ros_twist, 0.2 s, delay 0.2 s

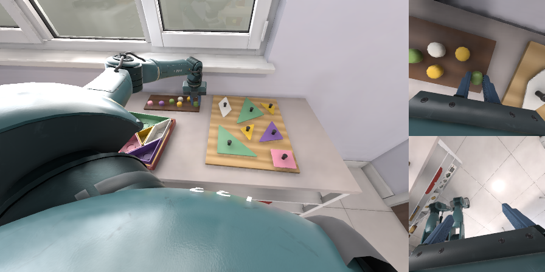R 287 -385 310, 0 0 -100, 0 -100 0, 110. L 556 501 31, 10 9 -99, 61 -79 -1, 26. Base. Head 40 50. Camera 88 49 525, 49 41 -77, 64 -77 0

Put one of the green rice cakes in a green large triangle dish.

right_twist: {linear: {x: 0.000, y: 0.000, z: 0.000}, angular: {x: 0.00, y: 0.00, z: 0.00}}
right_gripper: {position: 0.110}
left_twist: {linear: {x: -0.010, y: -0.007, z: 0.068}, angular: {x: 0.00, y: 0.00, z: 0.00}}
left_gripper: {position: 0.024}
cmd_vel: {linear: {x: 0.000, y: 0.000}, angular: {z: 0.00}}
head: {pan: 0.00, tilt: 0.00}
